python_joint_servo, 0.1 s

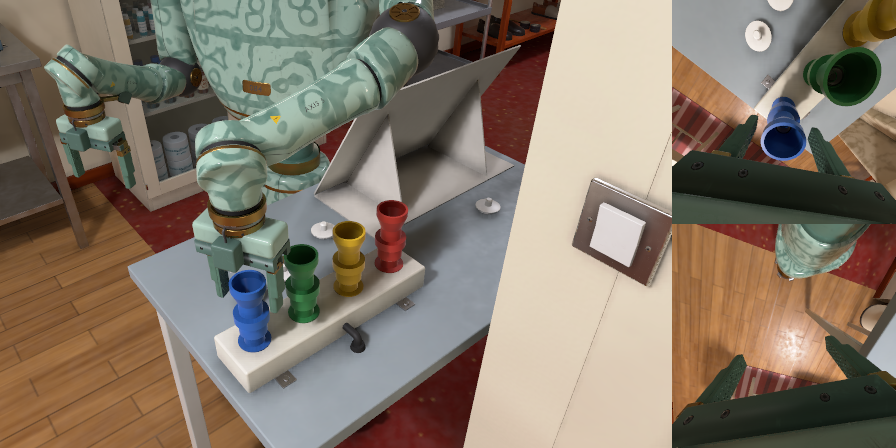R joints 2 -2 3 118 69 -161 67, 332 -250 83, 0 0 -100, 0 100 0, 110. L joints 76 21 -88 53 107 -93 59, 580 199 135, 0 0 -100, 3 100 0, 70. Torso joints 438. Base. Camera 1072 511 675, -75 -28 -60, -35 94 -1
right.servo_j([0.035, -0.037, 0.052, 2.068, 1.202, -2.804, 1.171])
right.gripper.move(0.110)
left.servo_j([1.329, 0.370, -1.531, 0.933, 1.865, -1.617, 1.033])
left.gripper.move(0.070)
torso.move(0.438)
base.move(0.000, 0.000, 0.000)

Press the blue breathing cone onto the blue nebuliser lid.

right.servo_j([0.035, -0.038, 0.053, 2.068, 1.202, -2.805, 1.171])
left.servo_j([1.330, 0.365, -1.530, 0.924, 1.867, -1.620, 1.032])
